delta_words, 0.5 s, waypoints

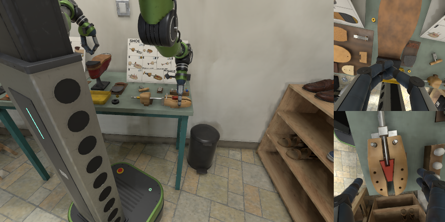R 80 420 769, 0 100 2, 9 -2 100, 118, tips 0 -68 145, 12 67 146, -12 67 147. L -435 238 965, 0 100 0, 100 0 3, 0, tips 0 0 142, 12 0 145, -12 -2 145. Base. Camera 1265, 1 56 83, 100 -2 0

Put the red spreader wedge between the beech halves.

R left 1 down 22 away 1 tipnear 1 ccw 2 close 1t500500500i500500500m500500500 L right 0 open 1t500481487i500517490m500516491 B500500500
